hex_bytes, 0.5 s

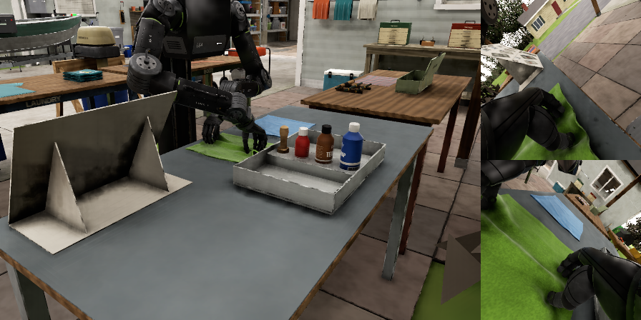R 40 446 1206, 2 100 2, 61 -3 79, 35, tips 13 17 104, 18 66 105, 3 65 105, -11 64 103, -23 66 92. L -108 446 1316, -1 100 -2, 61 2 80, 36, tips 12 -16 104, 18 -65 105, 4 -63 105, -11 -64 102, -23 -66 92. Base. Camera 1260, 0 37 93, 100 0 0

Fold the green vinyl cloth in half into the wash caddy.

800800800800800800FFF833A4F7347F36E07BD8007687D57FF7CC8017FF7C4801800800800800800800FFF82B5DC7627F29167CA7FC8A17E68008638017FF85D800800800800
